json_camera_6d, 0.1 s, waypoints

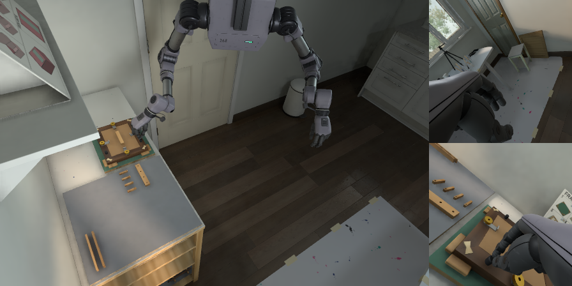R -400 -35 1443, -18 70 69, -83 27 -49, 0, tips 15 42 125, 21 52 126, 5 44 74, -11 40 66, -27 38 59. L 492 -10 1341, -9 68 73, -3 -73 68, 34, tips 15 -23 124, 23 -71 125, 5 -71 125, -11 -40 66, -27 -38 60. Base. Camera 1142, 8 -67 -73
{"right": {"position": [-0.400, -0.035, 1.443], "rotation": [0.528, 0.663, -0.531, -0.830, 0.270, -0.488], "gripper": 0.000, "thumb": [0.015, 0.042, 0.125], "index": [0.021, 0.052, 0.126], "middle": [0.005, 0.044, 0.074], "ring": [-0.011, 0.040, 0.066], "little": [-0.027, 0.038, 0.059]}, "left": {"position": [0.492, -0.010, 1.341], "rotation": [-0.996, -0.035, -0.084, -0.031, -0.734, 0.678], "gripper": 0.034, "thumb": [0.015, -0.023, 0.124], "index": [0.023, -0.071, 0.125], "middle": [0.005, -0.071, 0.125], "ring": [-0.011, -0.040, 0.066], "little": [-0.027, -0.038, 0.060]}, "base": [0.000, 0.000, 0.000]}

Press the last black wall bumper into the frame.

{"right": {"position": [-0.401, -0.033, 1.445], "rotation": [0.528, 0.662, -0.531, -0.830, 0.270, -0.488], "gripper": 0.001, "thumb": [0.016, 0.054, 0.121], "index": [0.020, 0.042, 0.122], "middle": [0.005, 0.044, 0.072], "ring": [-0.011, 0.040, 0.064], "little": [-0.027, 0.038, 0.057]}, "left": {"position": [0.492, -0.010, 1.341], "rotation": [-0.997, -0.042, -0.071, -0.018, -0.730, 0.683], "gripper": 0.034, "thumb": [0.015, -0.023, 0.124], "index": [0.023, -0.071, 0.125], "middle": [0.005, -0.071, 0.124], "ring": [-0.011, -0.040, 0.066], "little": [-0.027, -0.038, 0.059]}, "base": [0.000, 0.000, 0.000]}
